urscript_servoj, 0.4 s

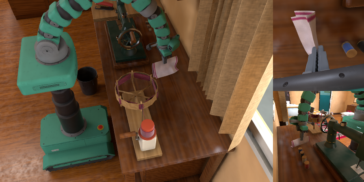R joints 6 18 1 21 1 11 -16, 646 -63 71, 12 1 -99, -15 99 -1, 2. Torso joints 345. Camera 257 -1097 1118, 13 62 -77, 98 -21 -1
servoj([0.0985, 0.3154, 0.0164, 0.3684, 0.0142, 0.1998, -0.2851])
rq_move(250)
set_torso([0.345])

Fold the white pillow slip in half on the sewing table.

servoj([0.0685, 0.3339, 0.0120, 0.3745, 0.0328, 0.1719, -0.2650])
rq_move(249)
